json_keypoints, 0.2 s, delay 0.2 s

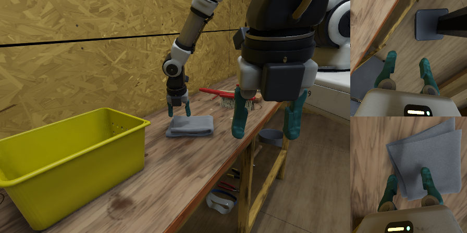R 430 -396 64, -7 -30 -95, -97 25 0, 50. L 378 86 211, -6 -17 -98, -95 30 0, 50. Camera 518 316 331, -9 -93 -37, -99 13 -7
{"right": {"points": [438.5, -360.4, 177.8, 463.7, -404.8, 63.7, 395.4, -387.4, 63.5]}, "left": {"points": [384.6, 106.1, 329.0, 344.8, 96.5, 211.0, 411.2, 75.3, 210.9]}}

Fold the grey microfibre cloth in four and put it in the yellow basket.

{"right": {"points": [437.3, -358.8, 174.5, 462.0, -403.6, 60.4, 393.6, -386.7, 60.7]}, "left": {"points": [385.1, 105.1, 328.3, 345.3, 95.5, 210.3, 411.7, 74.2, 210.2]}}
